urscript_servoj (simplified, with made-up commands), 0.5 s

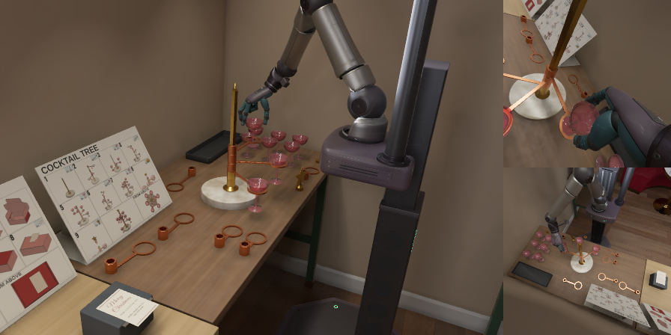R joints 14 38 -26 104 71 54 -119, 496 -162 251, -2 2 -100, 83 56 0, 69, tips 15 8 125, 23 95 127, 6 88 125, -10 43 56, -22 42 51. Torso joints 779. Base. Camera -151 1326 775, 37 -84 -41, -90 -42 6
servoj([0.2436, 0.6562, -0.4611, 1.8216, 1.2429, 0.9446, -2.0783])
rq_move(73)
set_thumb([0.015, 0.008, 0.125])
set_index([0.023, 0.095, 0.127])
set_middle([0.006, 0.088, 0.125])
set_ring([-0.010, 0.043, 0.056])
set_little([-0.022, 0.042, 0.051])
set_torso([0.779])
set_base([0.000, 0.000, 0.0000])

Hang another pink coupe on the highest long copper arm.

servoj([0.2590, 0.6879, -0.4426, 1.8217, 1.2713, 0.9300, -2.1151])
rq_move(111)
set_thumb([0.015, 0.017, 0.125])
set_index([0.022, 0.097, 0.126])
set_middle([0.006, 0.079, 0.124])
set_base([0.000, 0.000, -0.0004])
